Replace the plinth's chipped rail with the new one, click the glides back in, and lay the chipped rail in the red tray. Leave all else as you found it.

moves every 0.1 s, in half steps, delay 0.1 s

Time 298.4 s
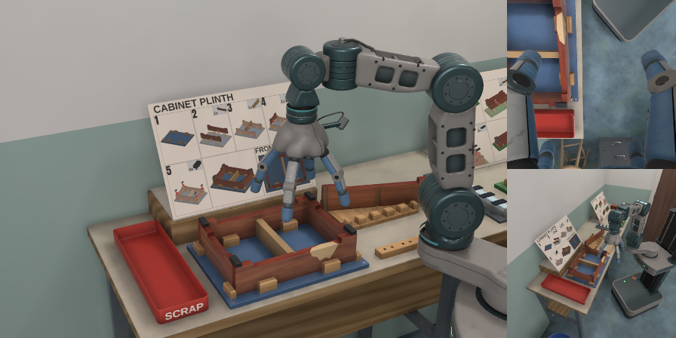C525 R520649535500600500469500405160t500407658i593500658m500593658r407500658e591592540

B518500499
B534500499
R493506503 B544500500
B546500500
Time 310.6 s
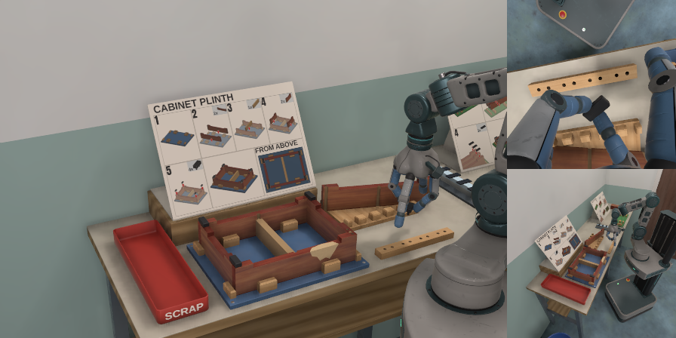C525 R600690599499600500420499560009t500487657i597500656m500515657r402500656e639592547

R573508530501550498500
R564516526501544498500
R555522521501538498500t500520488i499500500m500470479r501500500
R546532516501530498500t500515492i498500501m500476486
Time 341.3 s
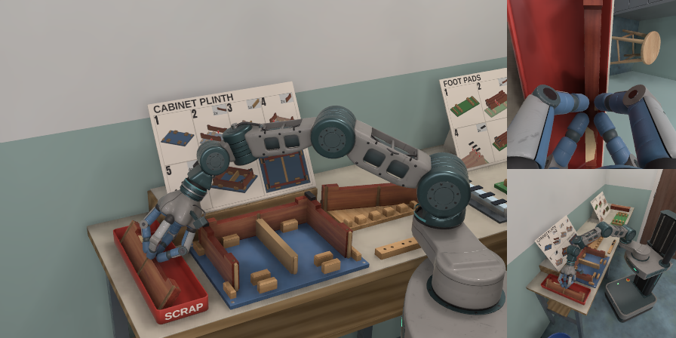C525 R439703565446580474418458538017t500482655i519500655m500518656r482500655e542632576

hold
hold
R500498500500500500500
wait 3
R500500500
Rt500512493i478500486m500477485r522500486
Rt500495499i499500497m500499496r501500497
Rt500482503i516500502m500517502r483500502
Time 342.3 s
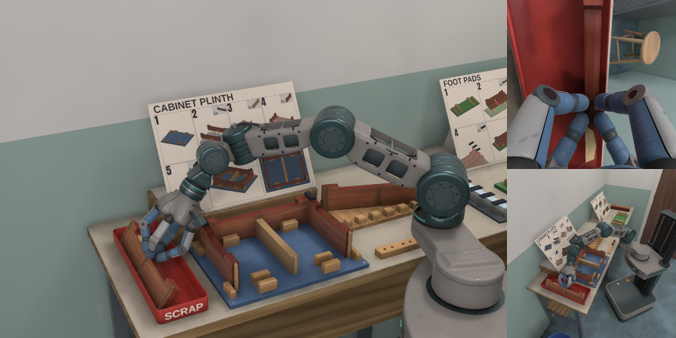C525 R439703565447580474418458538017t500482655i519500655m500518656r482500655e541632576

Rt500479504i521500503m500521503r479500503
Rm500519503r478500503
Rt500494500i509500501m500509501r485500501
Rt500499500r491500500
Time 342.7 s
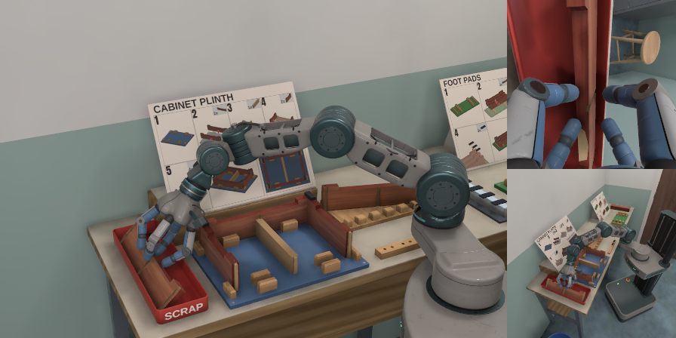C525 R439703565447580474418458538057t500461658i537500657m500537658r460500658e541632576

Rr501500500
R500500500502500497500t500501500r505500500e489482496
R500500500503500495500r506500500e484470493
Re482462491
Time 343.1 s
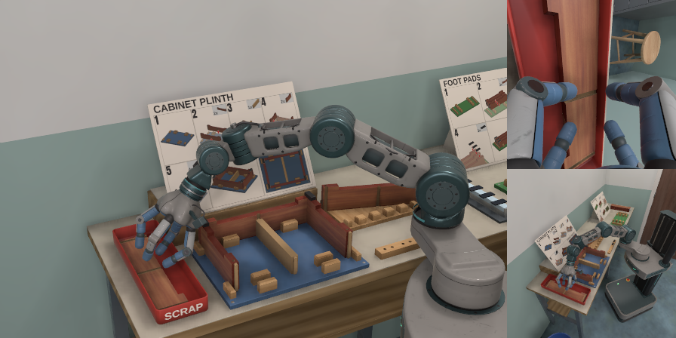C525 R439703566448581475417459538058t500462658i538500657m500538658r459500658e540629575

Re484462493
Re485462491
Re483468490
Re483472490
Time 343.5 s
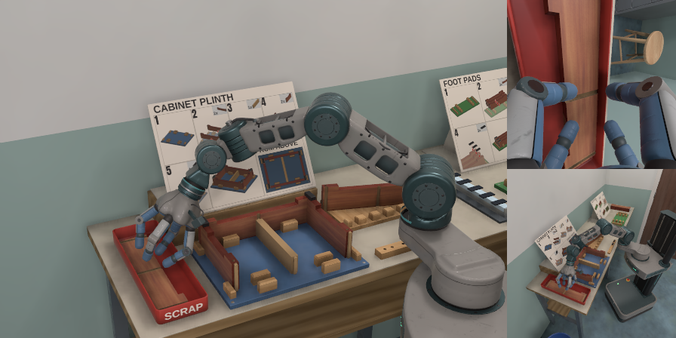C525 R439703566448582475417459538058t500462658i538500657m500538658r462500658e538623574

R500500500e484474488
R502504501e486478489
R509516501e491490495
R514516504e500494500
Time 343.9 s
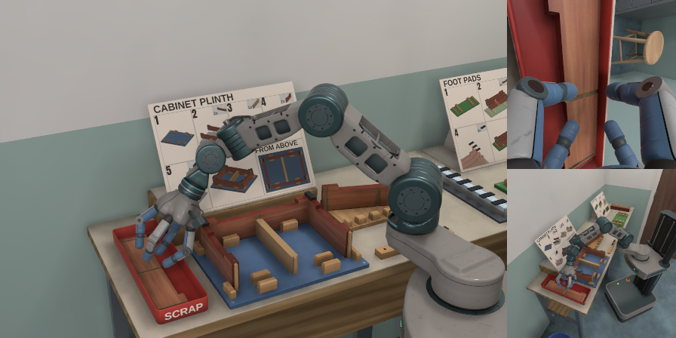C525 R439703565448582475417459538058t500462658i538500657m500538658r462500658e534617571

R516510507
R518496509
R521488508
R525472513
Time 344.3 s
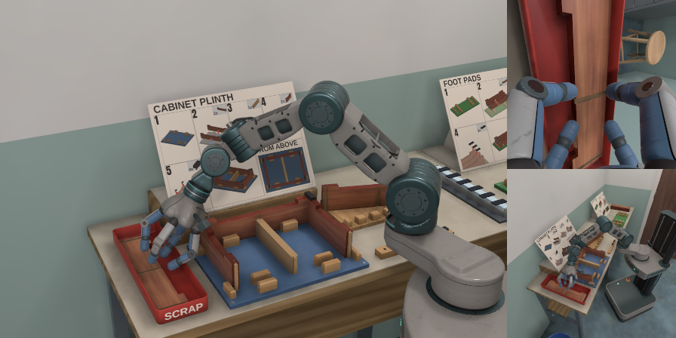C525 R443705567448582475417459538058t500462658i538500657m500538658r462500658e537615572

R530456516
R540442519
R550434521501496498500
R556436527501494498500
